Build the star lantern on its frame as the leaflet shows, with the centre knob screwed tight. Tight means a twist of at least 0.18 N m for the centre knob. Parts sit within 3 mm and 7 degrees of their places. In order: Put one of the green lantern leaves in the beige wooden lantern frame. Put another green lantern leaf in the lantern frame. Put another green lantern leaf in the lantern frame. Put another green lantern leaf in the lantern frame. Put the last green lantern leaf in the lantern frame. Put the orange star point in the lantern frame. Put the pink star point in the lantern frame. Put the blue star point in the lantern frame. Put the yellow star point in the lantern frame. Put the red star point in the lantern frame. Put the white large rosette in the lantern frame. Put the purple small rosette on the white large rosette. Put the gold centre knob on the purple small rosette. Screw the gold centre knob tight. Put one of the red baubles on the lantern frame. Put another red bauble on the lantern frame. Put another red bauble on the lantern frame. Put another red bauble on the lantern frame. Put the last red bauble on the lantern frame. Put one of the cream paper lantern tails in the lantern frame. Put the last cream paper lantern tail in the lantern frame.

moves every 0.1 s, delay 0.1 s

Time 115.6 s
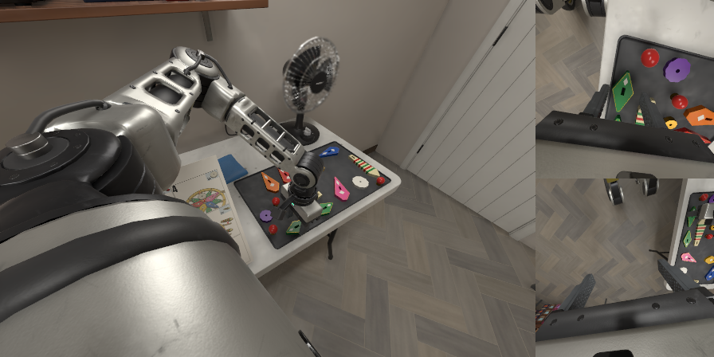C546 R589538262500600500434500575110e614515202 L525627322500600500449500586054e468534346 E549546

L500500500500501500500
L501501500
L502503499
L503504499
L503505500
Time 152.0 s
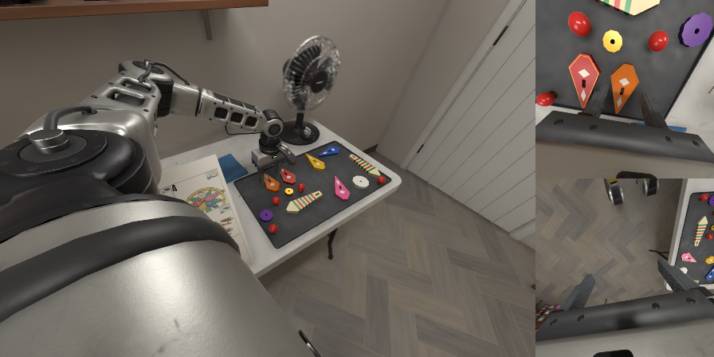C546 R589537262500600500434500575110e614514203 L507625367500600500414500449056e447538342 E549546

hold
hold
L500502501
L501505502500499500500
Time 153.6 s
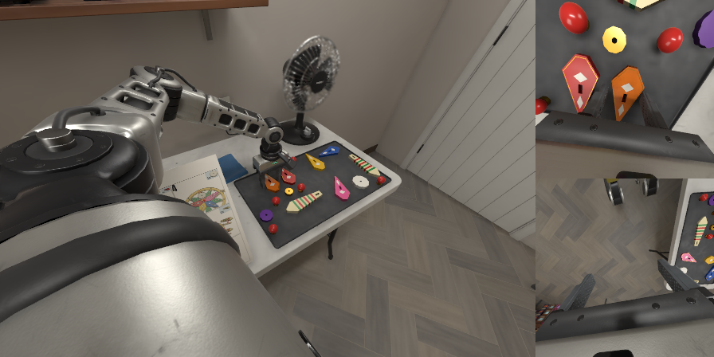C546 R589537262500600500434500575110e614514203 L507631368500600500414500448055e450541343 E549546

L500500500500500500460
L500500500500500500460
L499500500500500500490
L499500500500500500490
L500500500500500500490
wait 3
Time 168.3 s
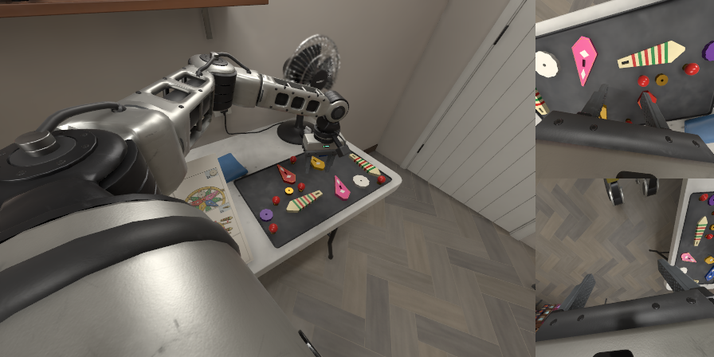C546 R589536262500600500434500575110e614514203 L550612362500600499400500492058e485537344 E549546

L542507495
L538516496500501499500
L532524497
L518526498
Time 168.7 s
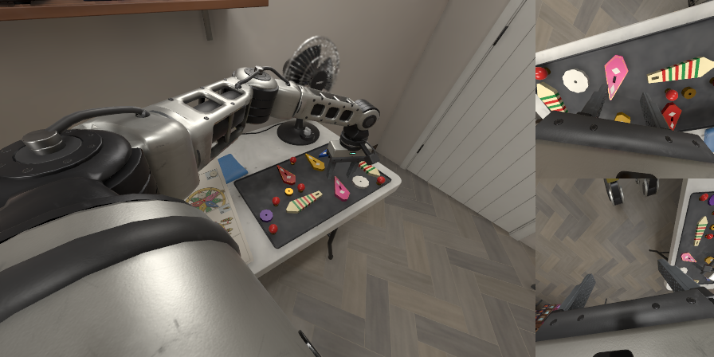C546 R589537262500600500434500575110e614515203 L567618359500600500400500494058e503544337 E549546

L506522498
L500513500
hold
hold
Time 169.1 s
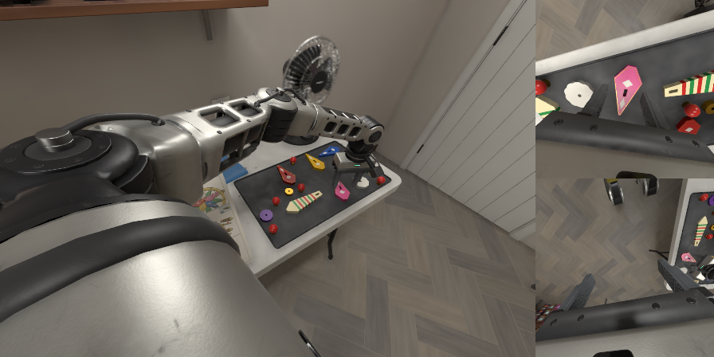C546 R589537262500600500434500575110e614515203 L570626359500600500400500494058e506547335 E549546

hold
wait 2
L499503501
L498505502
L498506502
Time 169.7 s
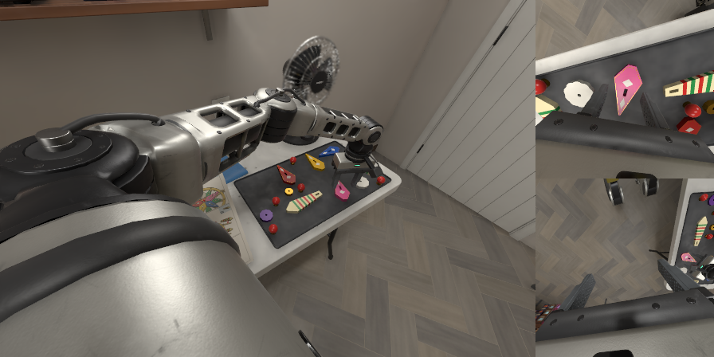C546 R589537262500600500434500575110e614515203 L570627359500600500400500494058e506548335 E549546

L499506502500499500500
L499506501
L500506500
L501506500
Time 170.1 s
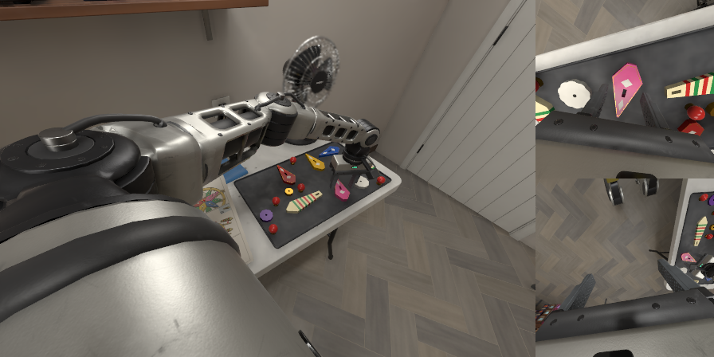C546 R589537262500600500434500575110e614515203 L569629360500600500400500493058e506550334 E549546

L501506500
L500506500
L499506500
L500504500
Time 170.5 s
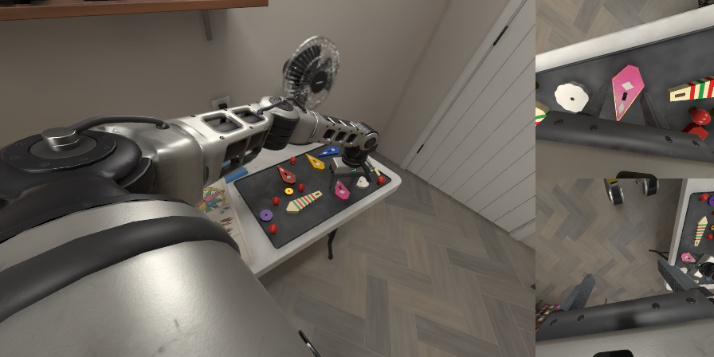C546 R589537262500600500434500575110e614515203 L569632360500600500400500493058e507551333 E549546

hold
hold
L500499500
L499498500500500500460
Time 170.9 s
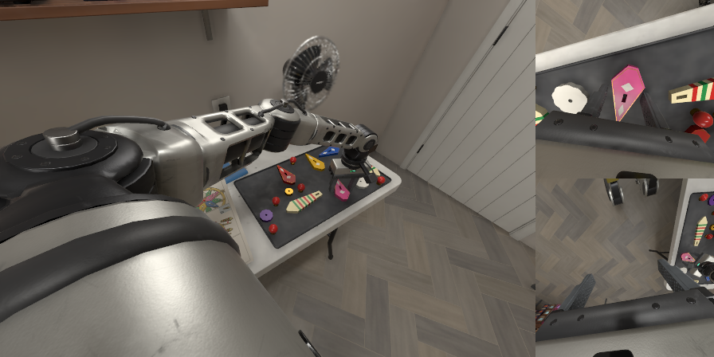C546 R589537262500600500434500575110e614515203 L569632360500600500400500493057e508551333 E549546

L499498500500500500460
L500499500500500500460
L500500500500500500490
L500500500500500500490
L500500500500500500490
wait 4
L500491500
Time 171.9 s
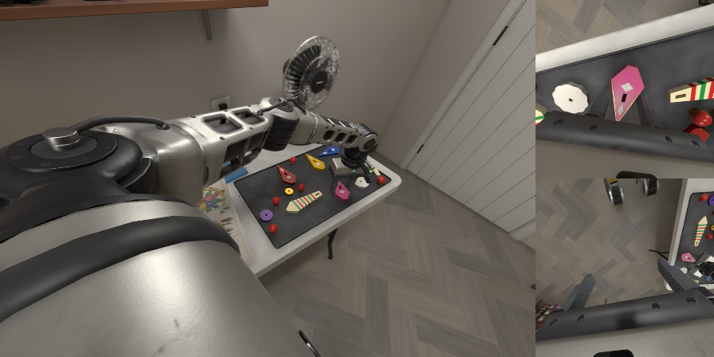C546 R589537262500600500434500575110e614515203 L569632360500600500400500493044e507551333 E549546

L499480500
L495469502e488478512
L489465502500501500500
L475471503500502500500
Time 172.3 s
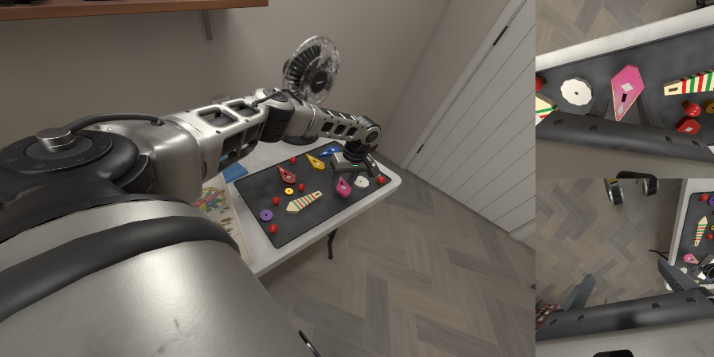C546 R589537262500600500434500575110e614515203 L568622360500600501400501493044e501543338 E549546

L462481504499503501500
L456487507499503501500
L456490508500503500500
L455492506500504500500
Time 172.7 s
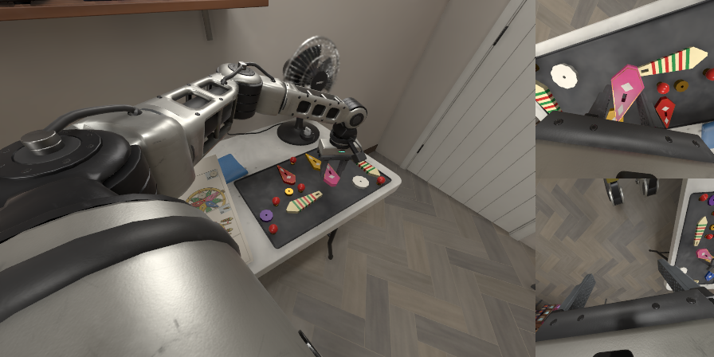C546 R589537262500600500434500575110e614515203 L552614362500600500400500497044e482538345 E549546

L454494504499504501500e457491505
L455494503499503501500e457491501
L455494504500503500500e457494499
L455495505500504500500
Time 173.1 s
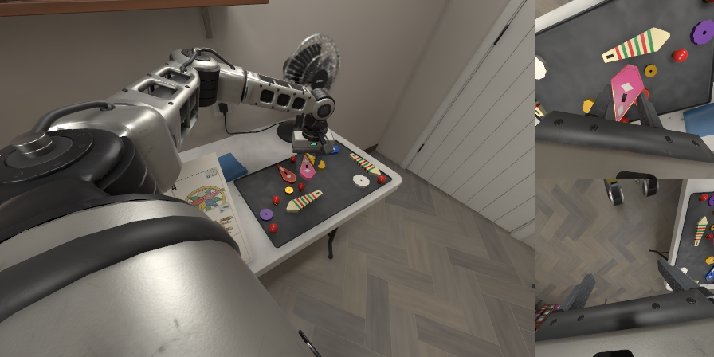C546 R589537262500600500434500575110e614515203 L532610364500600500400500503044e463534346 E549546

L454497505499504501500
L455495505500503501500
L454495504500503500500
L454497504500504500500
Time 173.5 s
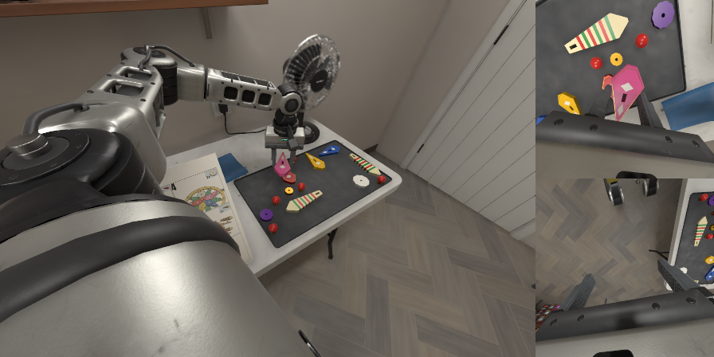C546 R589536262500600500434500575110e614514203 L509607367500600500400500509044e444533342 E549546

L454500504500504500500
L455500505500503501500
L455499505499503501500
L455499504499503500500
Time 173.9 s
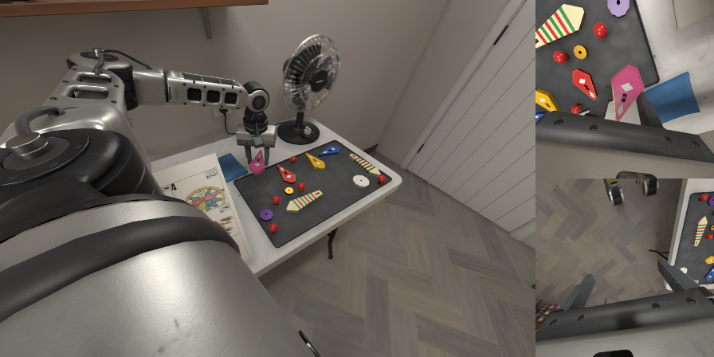C546 R589536262500600500434500575110e614514203 L492607369500600500401500514044e429533334 E549546

L456500504500503500500
L456500505500504500500
L456500505500504500500
L455499503500503501500
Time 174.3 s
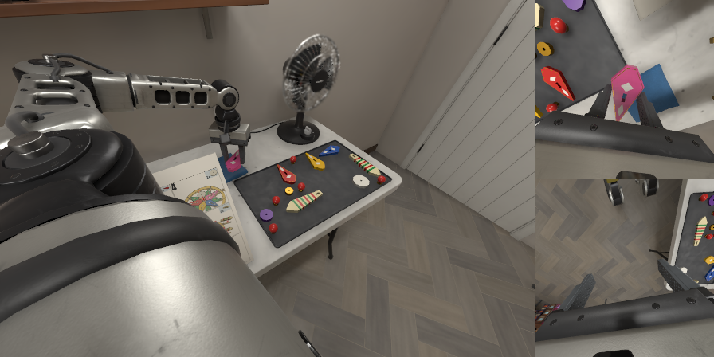C546 R589536262500600500434500575110e614514203 L470607371501600500402501520044e417533325 E549546

L455498502500503501500
L455498502500504500500
L455498502500504500500
Re501500500 L455498500500503500500e485502478
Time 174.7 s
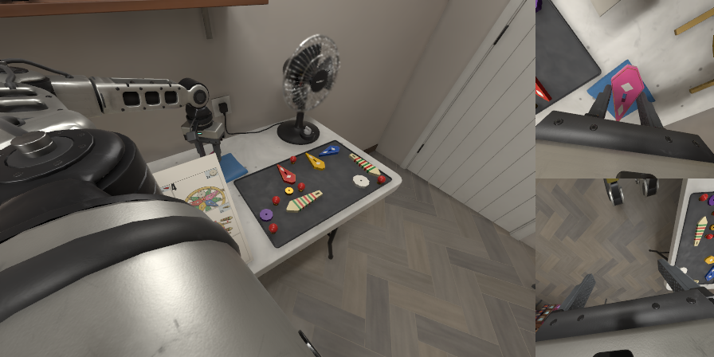C546 R589536262500600500434500575110e614514203 L450606372500600500403500525044e409533315 E549546

L455499498500504500500
L456501495500504500500
L456502493500504501500
L457501492500504501500
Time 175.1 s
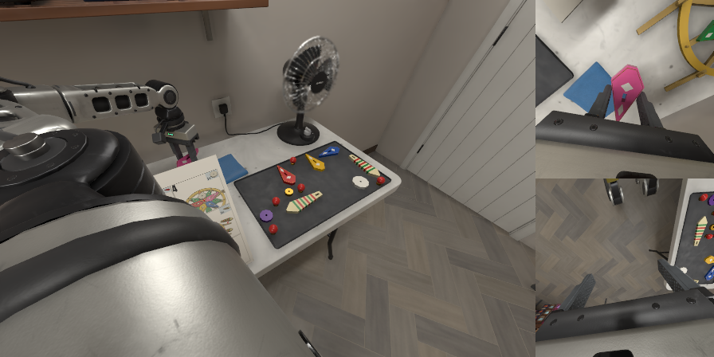C546 R589537262500600500434500575110e614515203 L430607370500600500405500531044e403534306 E549546

L457499490500505500500e490502478
L456499488500505500500
L456500487500504500500
L459501485500503501500
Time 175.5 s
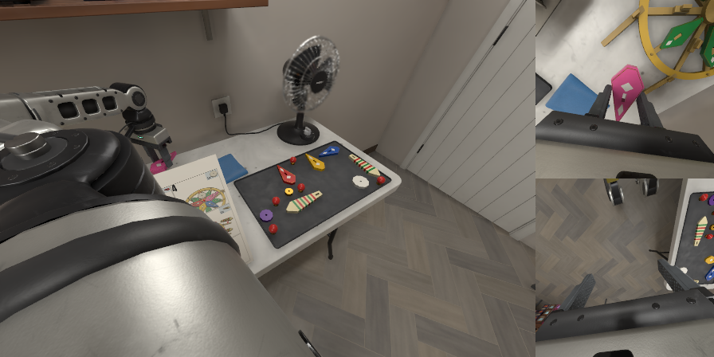C546 R589537262500600500434500575110e614515203 L414607366500600500407501537044e399534296 E549546

L461502484500503501500
L459501485500503500500e495503481
L457501486500502500500
L457502486
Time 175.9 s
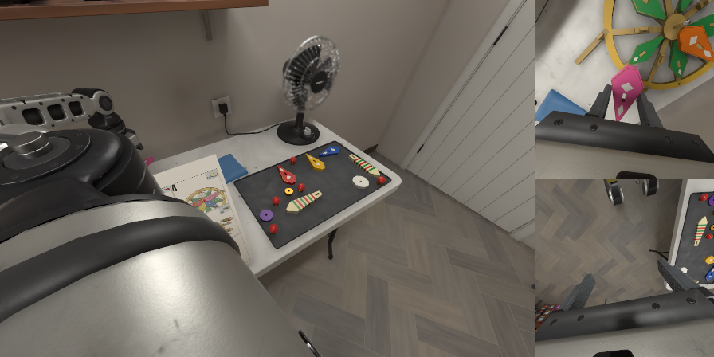C546 R589536262500600500434500575110e614514203 L393606358500600500409500541044e397534289 E549546

L459506486500501501500
L467517490
L477528494
L488530498
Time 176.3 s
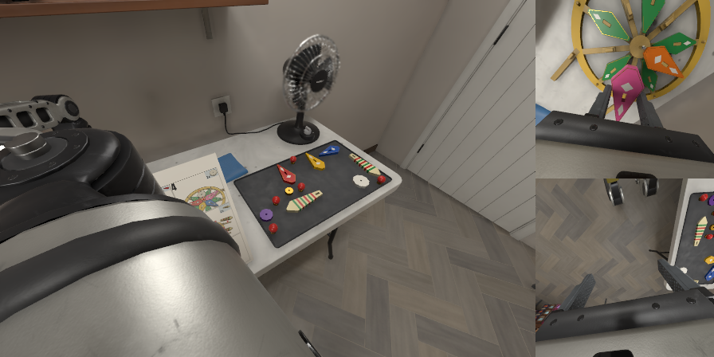C546 R589536262500600500434500575110e614514203 L379614354500600500409500542044e397537287 E549546

L496524499
L500513500
hold
hold
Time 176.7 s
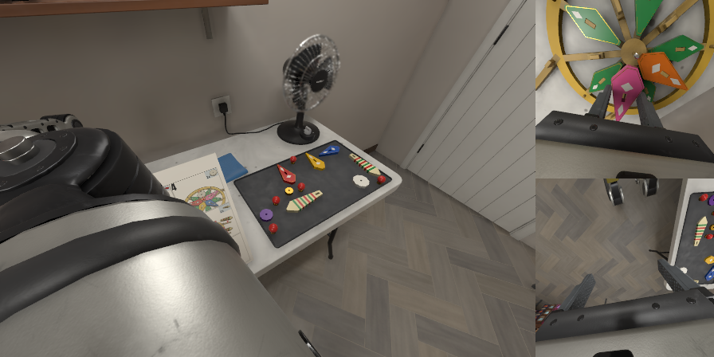C546 R589536262500600500434500575110e614514203 L378620354499600500409500542044e397540289 E549546

hold
L500500499
hold
L500501499
L499502499
L499504499
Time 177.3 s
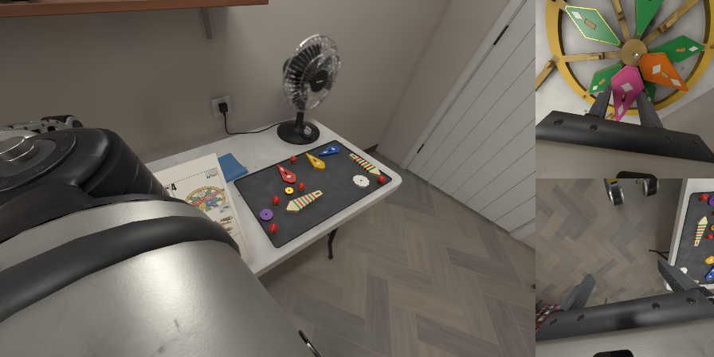C546 R589536262500600500434500575110e614514203 L377621353499600500409500542044e397540289 E549546

L498506498
L499505498
L499504499
hold
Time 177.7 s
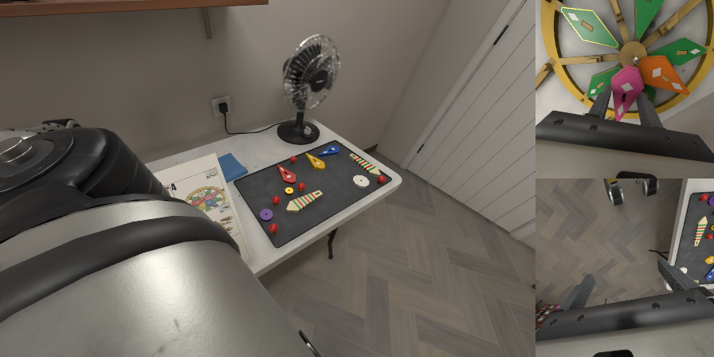C546 R589536262500600500434500575110e614514203 L377623352499600500409500542044e398541289 E549546

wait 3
L501499501
hold
hold
L500499500
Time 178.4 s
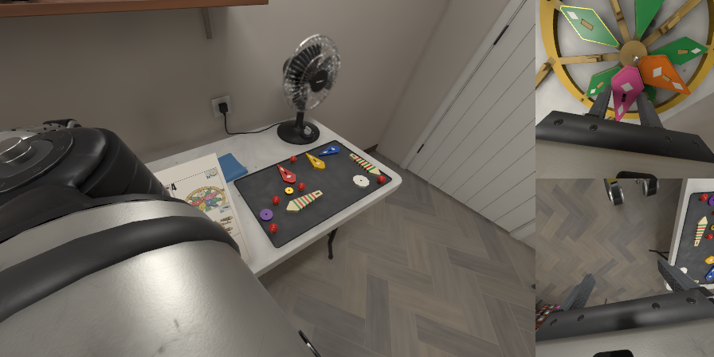C546 R589536262500600500434500575110e614514203 L377623353499600500409500542044e398541289 E549546

hold
hold
hold
L500501500
L500502500
